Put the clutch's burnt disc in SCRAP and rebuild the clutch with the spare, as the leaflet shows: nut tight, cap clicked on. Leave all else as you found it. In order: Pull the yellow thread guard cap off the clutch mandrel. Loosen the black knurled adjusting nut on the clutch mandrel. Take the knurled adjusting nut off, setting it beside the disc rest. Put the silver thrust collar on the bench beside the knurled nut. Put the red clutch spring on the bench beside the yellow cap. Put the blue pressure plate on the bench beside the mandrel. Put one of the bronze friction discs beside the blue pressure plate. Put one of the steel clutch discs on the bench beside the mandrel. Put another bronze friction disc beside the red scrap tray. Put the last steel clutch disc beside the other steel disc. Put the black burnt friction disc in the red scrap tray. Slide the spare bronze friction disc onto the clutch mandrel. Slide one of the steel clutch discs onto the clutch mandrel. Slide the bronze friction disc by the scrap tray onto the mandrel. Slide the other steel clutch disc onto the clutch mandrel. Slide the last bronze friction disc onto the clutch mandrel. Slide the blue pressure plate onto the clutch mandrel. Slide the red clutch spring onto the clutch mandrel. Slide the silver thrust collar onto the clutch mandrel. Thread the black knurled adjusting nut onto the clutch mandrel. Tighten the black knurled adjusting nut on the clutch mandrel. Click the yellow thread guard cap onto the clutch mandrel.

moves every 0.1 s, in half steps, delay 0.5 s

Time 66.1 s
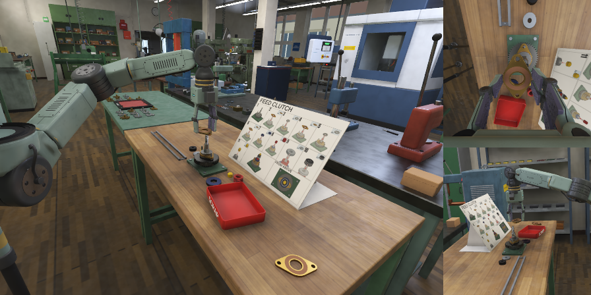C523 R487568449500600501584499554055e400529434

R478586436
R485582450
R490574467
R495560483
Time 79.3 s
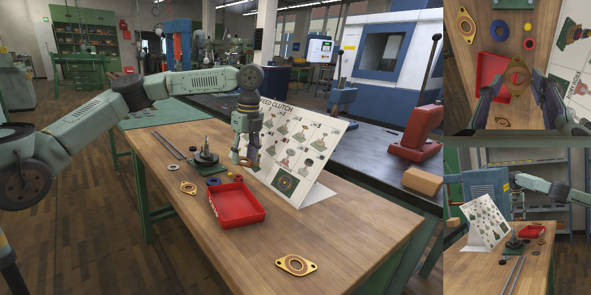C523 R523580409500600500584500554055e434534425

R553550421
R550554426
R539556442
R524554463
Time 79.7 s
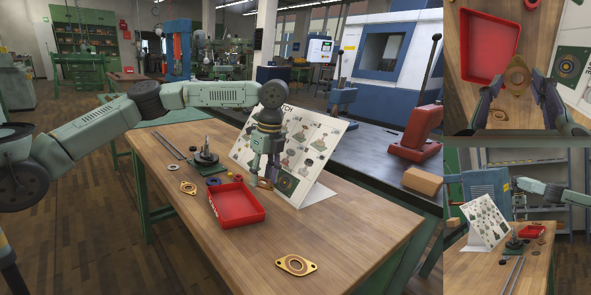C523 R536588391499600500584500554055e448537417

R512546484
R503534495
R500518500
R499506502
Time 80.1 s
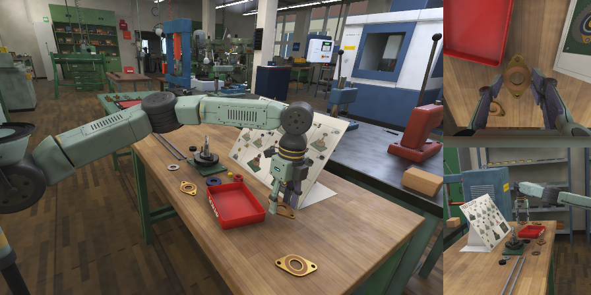C523 R547599375499600500584500554055e461543406

hold
hold
R500498500500500500513
R500500500
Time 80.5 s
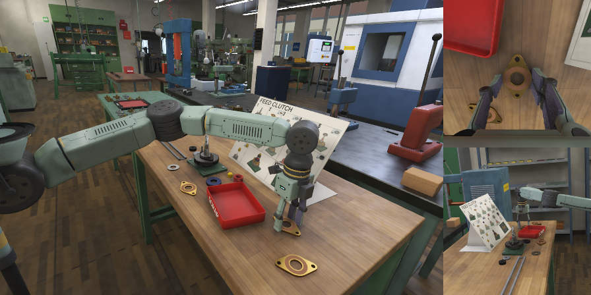C523 R549607372500600500584500554055e464548403

hold
hold
hold
R500488500
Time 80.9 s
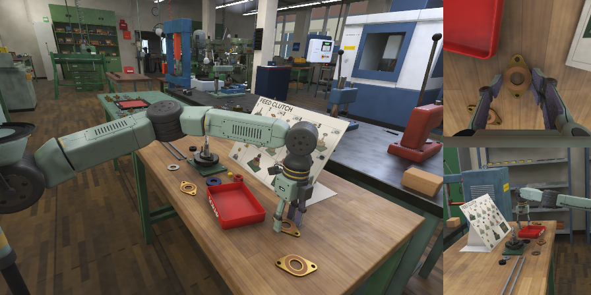C523 R549608372500600500584500554055e464548403

R500470500
R490452516
R474446537e473480529
R459450563
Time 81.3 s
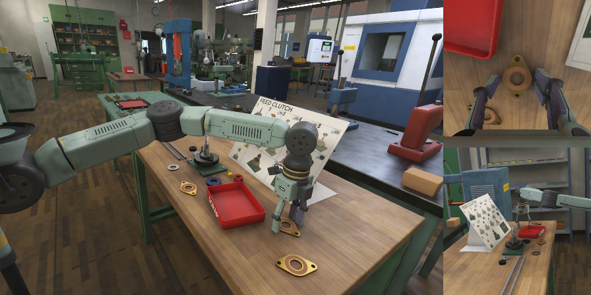C523 R549608372500600500584500554068e464548403

R447456579
R441466587
R440474590
R438480590
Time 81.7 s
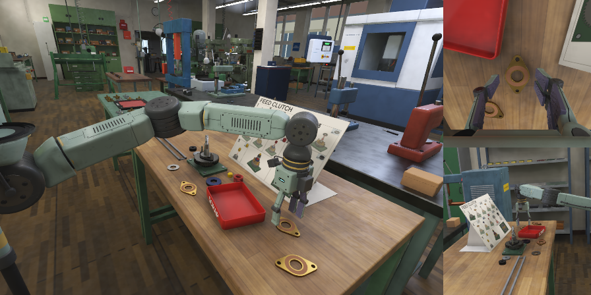C523 R548601374500600500584500554068e463546403

R438484590
R438486592
R438488592
R436490593
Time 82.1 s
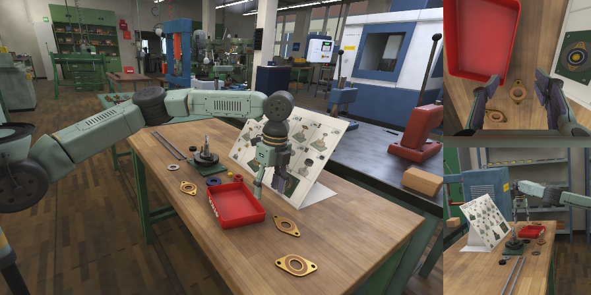C523 R536593391501600500584499554068e452541415

R438492590
R437496595
R437498595
R436502593
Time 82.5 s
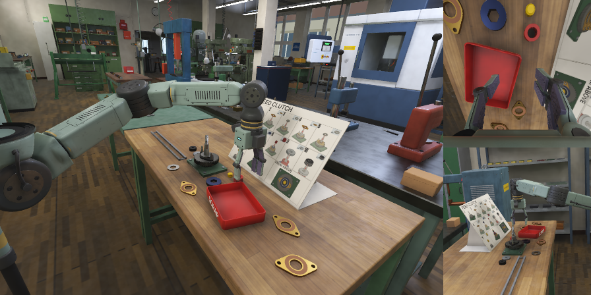C523 R523589410501600500584499554068e436539426

R436504593e438514523
R441506587
R443510587
R451518572
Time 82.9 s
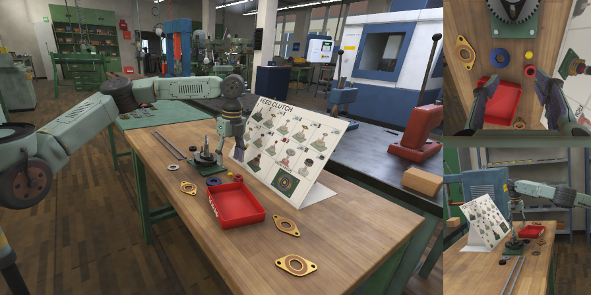C523 R510588429501600500584500554068e421538433

R465526550
R480528529
R491526513
R499518502
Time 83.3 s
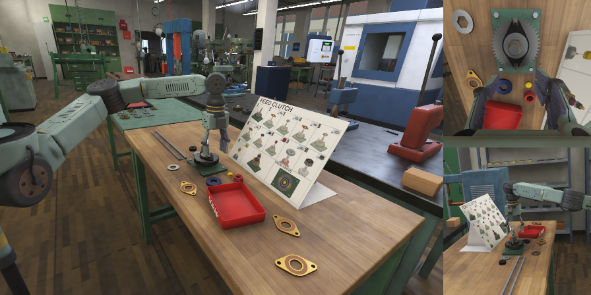C523 R496589448500600500584500553068e408540438

hold
hold
R500500500500500500474
hold
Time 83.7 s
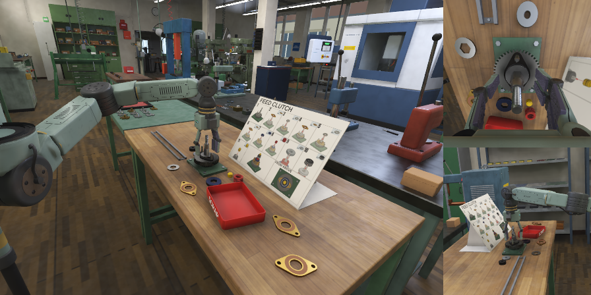C523 R489594457500600500584500554068e401543440

hold
hold
hold
hold
hold
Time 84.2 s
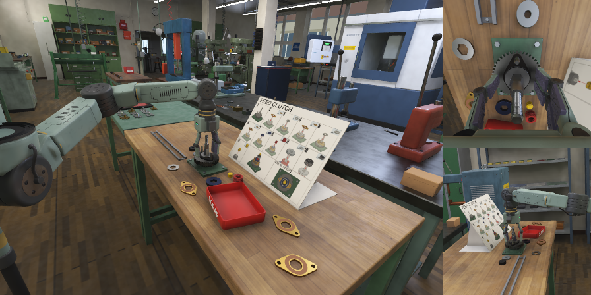C523 R489595457500600500584500554068e401544440

hold
R500500500500500500493
R500488500
R500470500
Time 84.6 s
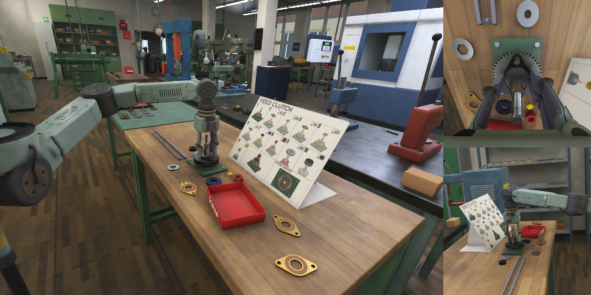C523 R489596457500600500584500554047e401544440

R500440500
R500416500
R502400499
R499398498
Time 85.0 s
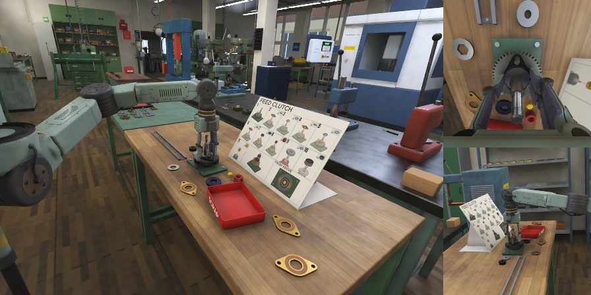C523 R489595457500600500584500554047e401544440

R491416490500500500504
R477444480
R458480465
R440520454
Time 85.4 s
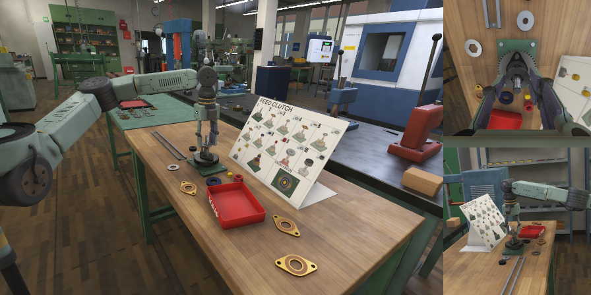C523 R489582457500600500584500554047e402539438

R433552445e418520513
R435570447
R444582452
R450590459
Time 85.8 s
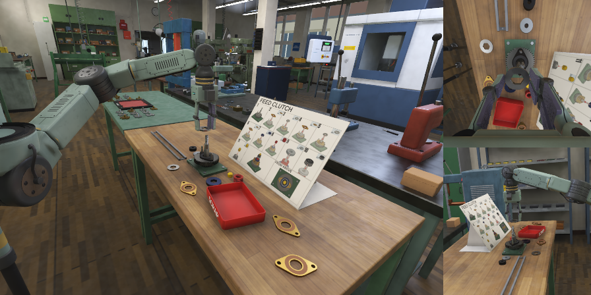C523 R486566454501600500584499554047e402530435

R460594466
R468596472
R480588481
R489574491
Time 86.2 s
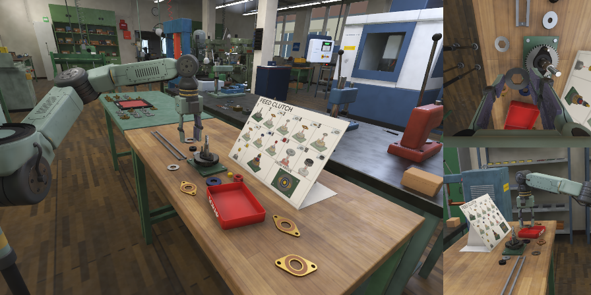C523 R473577443501600501584499554047e386533436

R497556497e497532509
R499536498
R499518498
hold
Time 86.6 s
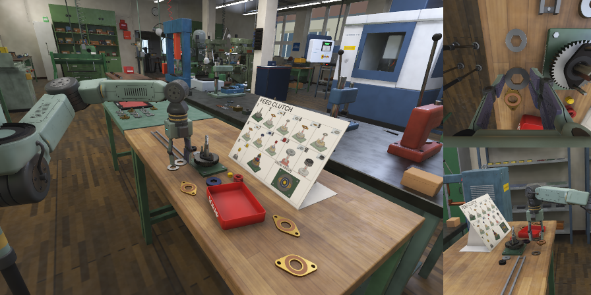C523 R466597436500600500584500554047e376540438

hold
R501500502
R501500502500500500521
R500502500
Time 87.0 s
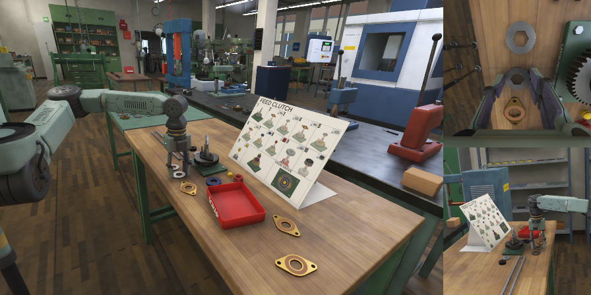C523 R465608436500600500584500554047e374546440

hold
R500500500
hold
hold
hold
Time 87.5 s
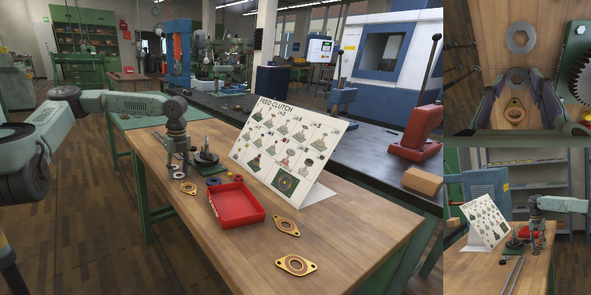C523 R465608436500600500584500554047e374547440

R500488500
R500470500
R504444505
R511418509
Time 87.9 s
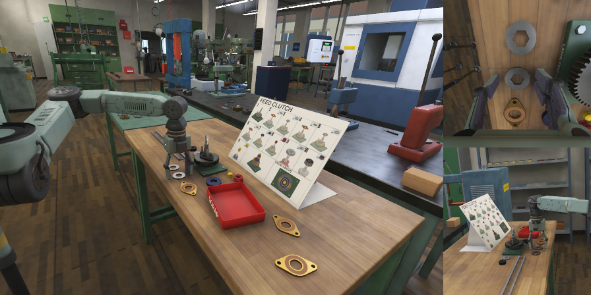C523 R465608436500600500584500554068e374547440

R522404516
R530400524
R540402534
R548408542
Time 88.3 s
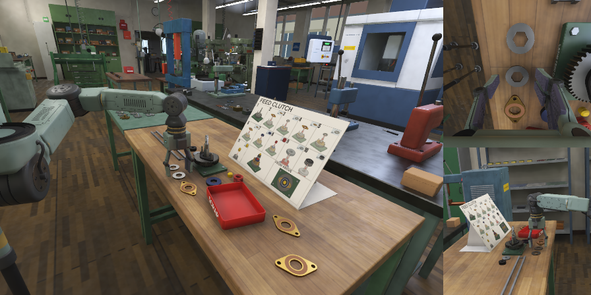C523 R465604436500600500584500554068e374545439

R559428549
R567450555
R562494552
R556540546
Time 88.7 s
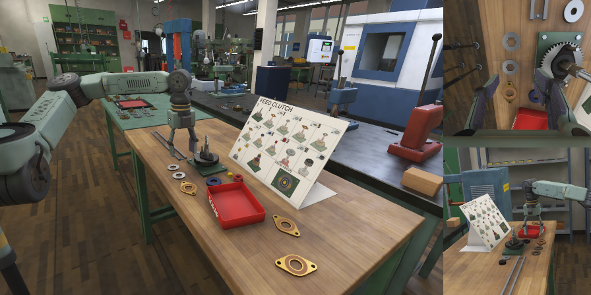C523 R469587439500600500584500554068e379537437

R540576536e536546514
R526596523
R512596511
R505580503
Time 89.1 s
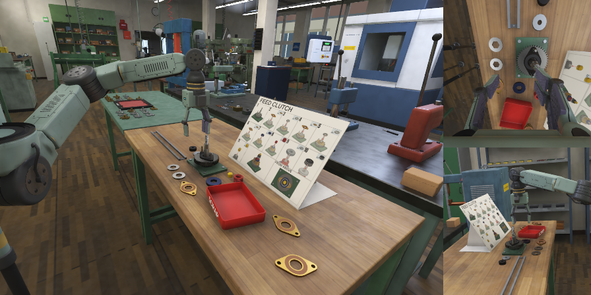C523 R482570450500600499584500554068e393531436

R501560502
R500538500
R500520500
R500508500
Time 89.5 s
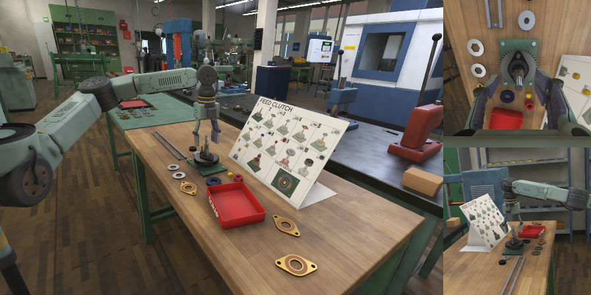C523 R489586457500600499584501554068e402538438

R500502500
hold
R500500500500500500482
hold
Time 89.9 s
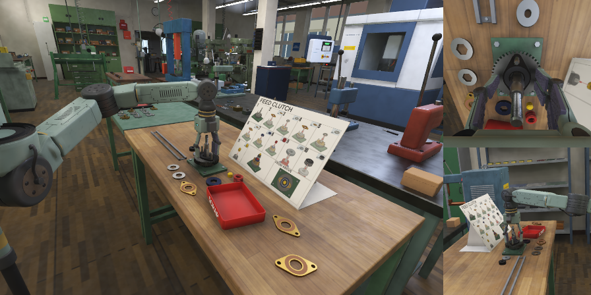C523 R490597457500600500584500554068e401544440

hold
hold
hold
hold
hold
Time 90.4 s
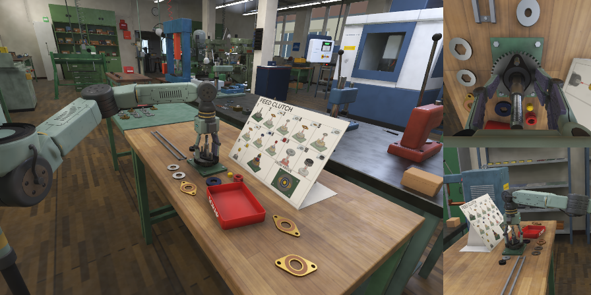C523 R490597457500600500584500554066e401545440

R500488500500500500493
R500470500500500500504
R500442500
R500416500
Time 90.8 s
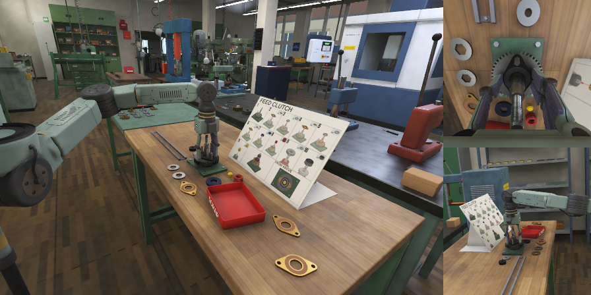C523 R490597457500600500584500554055e401545440

R500406500
R500410500
R503426495
R505442488500502500500
R514462464500504500500
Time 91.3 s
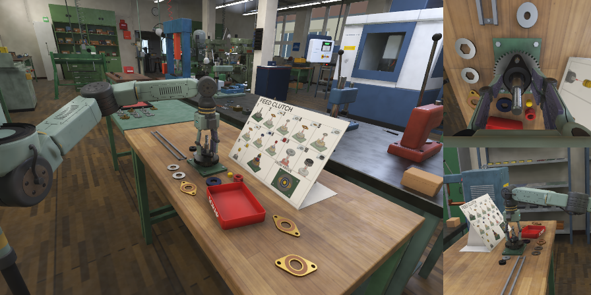C523 R489591457500600500584500554055e401542439

R524478434500506500500
R533496410501508502500
R536508399500510500500
R537516397500510500500
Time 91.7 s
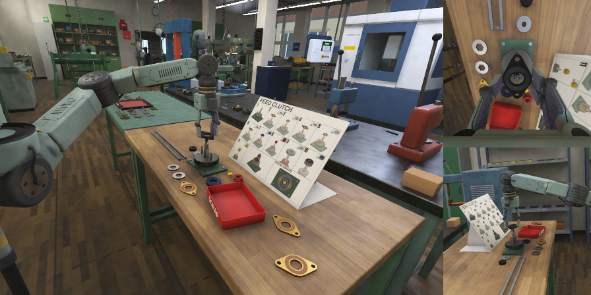C523 R490573457500600500584500554055e404533436

R538522398500510500500e534508496
R537526401498512501500
R537530401498512499500
R535534403499510498500
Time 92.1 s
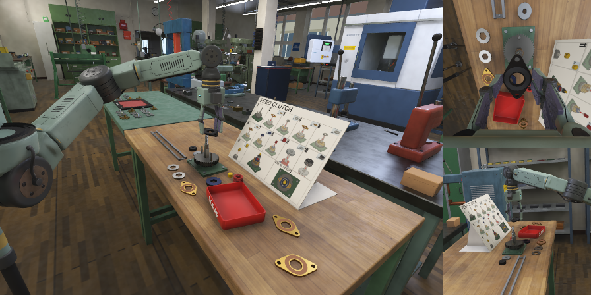C523 R494568445500600500586500550055e408530434

R536538405500510500500
R533546410498510501500
R531550417498510501500
R523550432499508498500
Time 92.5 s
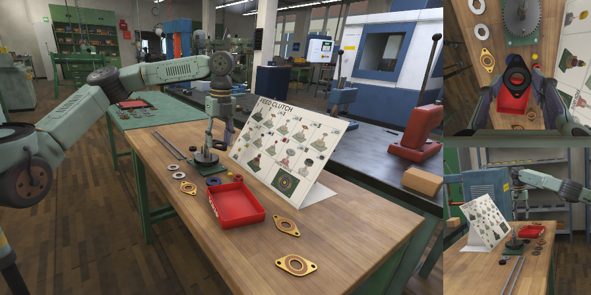C523 R503572424500600500590500543055e415531432

R516546451499506498500
R511540469499504498500
R506530486
R501516496
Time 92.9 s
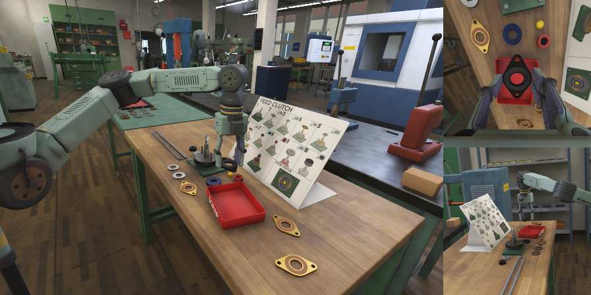C523 R510581404500600500593500536055e425532429

hold
hold
hold
R497518497
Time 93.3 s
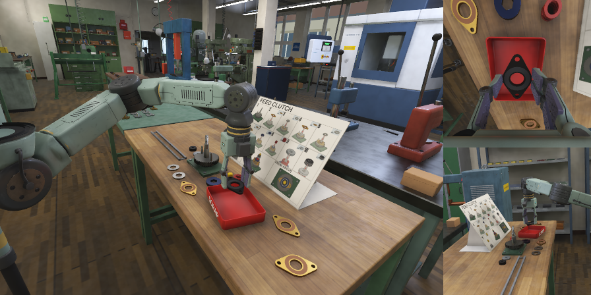C523 R514591393500600500595500532055e431536428

R496538493
R496554493
R499556498
R500546500
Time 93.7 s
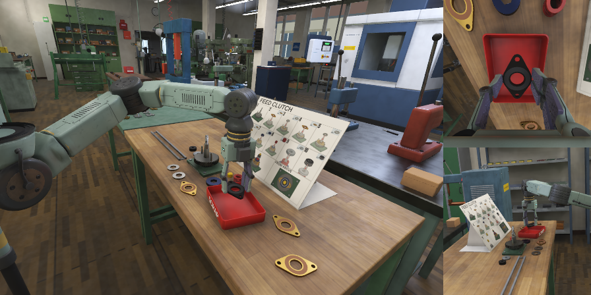C523 R514593392500600500595500532055e431537428

R500530500
R498514499
hold
R500498500
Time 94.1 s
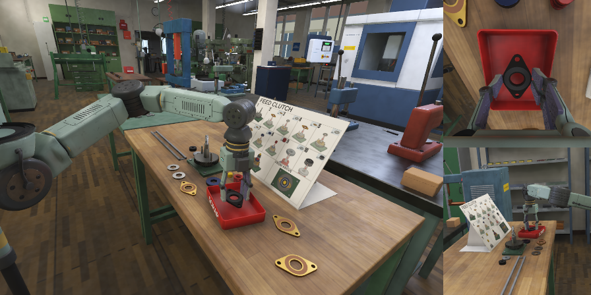C523 R514601391500600500595500532055e431539429

Re502508501
hold
hold
R500500500500500500513
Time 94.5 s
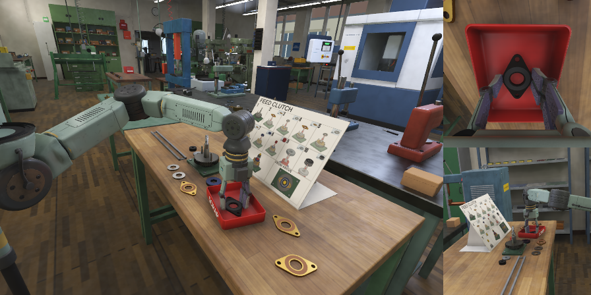C523 R514607391500600500595500532055e432542430

hold
hold
hold
R500498500
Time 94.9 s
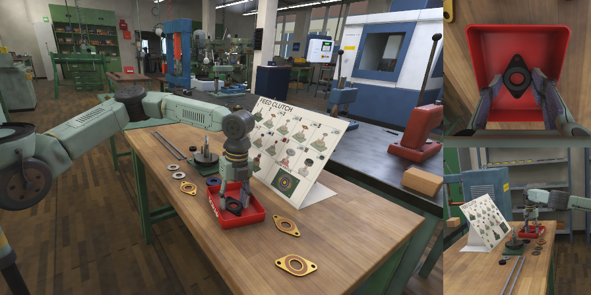C523 R514607391500600500595500532055e432543430

R500480500
R500460500
R500446500500504500500
R504440493500512500500
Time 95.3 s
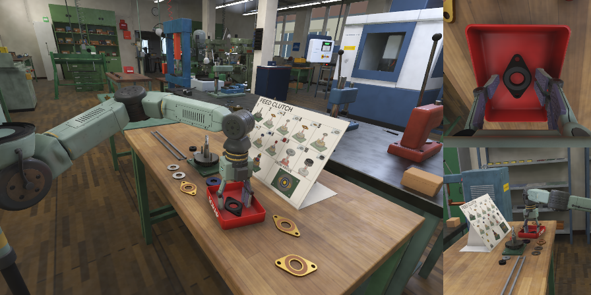C523 R514607391500600500595500532068e432543430

R519448467500532500500
R536460439501556502500
R550476418501580502500
R555488408500596500500
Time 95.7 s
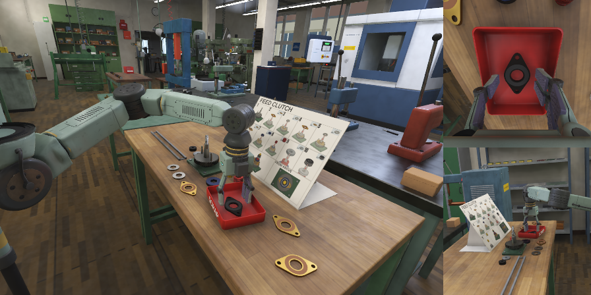C523 R514602391501600500595500531068e432542430

R555498408499602498500
R552504411499604498500
R551508413501604498500
R551512413501604498500
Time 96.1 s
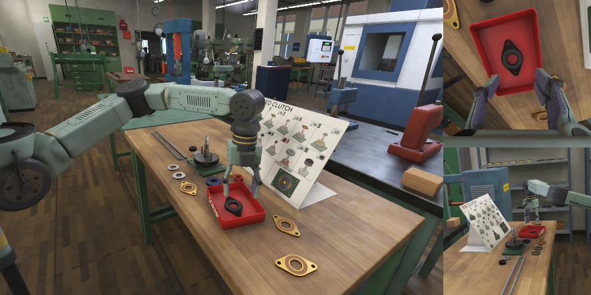C523 R519592383500600500600500502068e437538425

R552518411499602498500
R551524413500596500500
R544528426499576498500
R535530443499556498500
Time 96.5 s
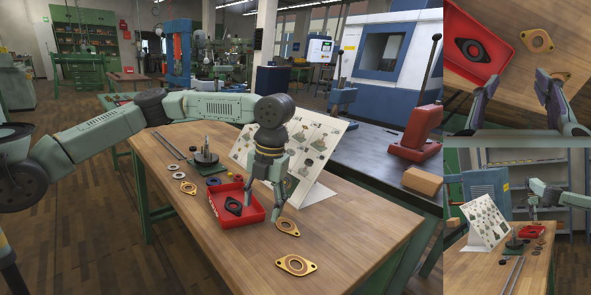C523 R529591366500600500581500441068e453542413

R522526468499534498500
R510522484499520498500
R503514497
R502504499499502498500
